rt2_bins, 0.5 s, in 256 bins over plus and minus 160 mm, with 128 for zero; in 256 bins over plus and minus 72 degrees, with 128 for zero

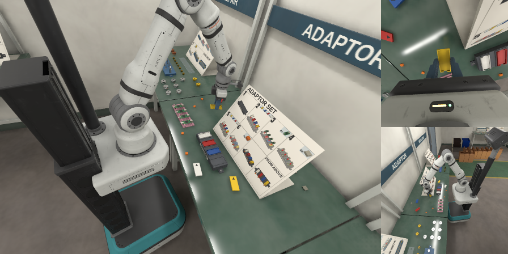R 524 55 914, 0 4 -100, -52 -85 -3, 29. Base. Camera -18 -500 1480, 40 59 -70, 86 -51 7

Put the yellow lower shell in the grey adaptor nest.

0 57 53 122 130 128 143 255 128 128 128
